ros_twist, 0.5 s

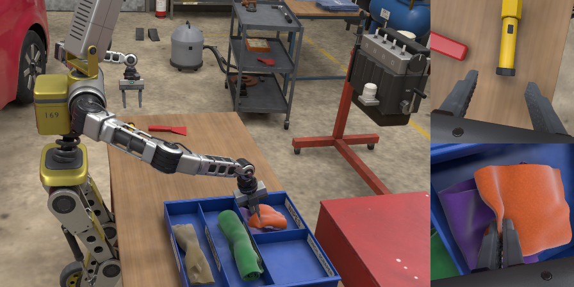R 618 -353 43, 33 1 -95, 95 0 33, 4. L 249 430 117, 1 -37 -93, -100 0 -1, 60. Base. Camera 67 -1705 1130, 24 84 -49, 97 -23 7

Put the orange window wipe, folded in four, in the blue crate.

right_twist: {linear: {x: 0.000, y: 0.001, z: 0.005}, angular: {x: -0.01, y: 0.01, z: 0.00}}
right_gripper: {position: 0.022}
left_twist: {linear: {x: 0.000, y: 0.000, z: 0.000}, angular: {x: 0.00, y: 0.00, z: 0.00}}
left_gripper: {position: 0.060}
cmd_vel: {linear: {x: 0.000, y: 0.000}, angular: {z: 0.000}}
